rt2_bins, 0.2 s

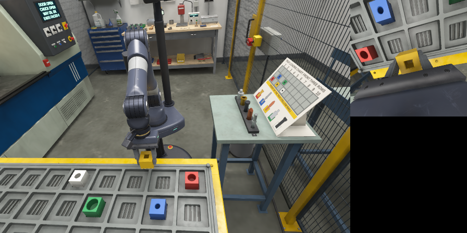R 505 -178 151, 18 -8 -98, -46 -89 -1, 50. Base. Camera 945 -230 678, -73 31 -61, 44 89 -8

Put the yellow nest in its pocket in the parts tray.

0 129 101 122 129 128 120 162 128 128 128
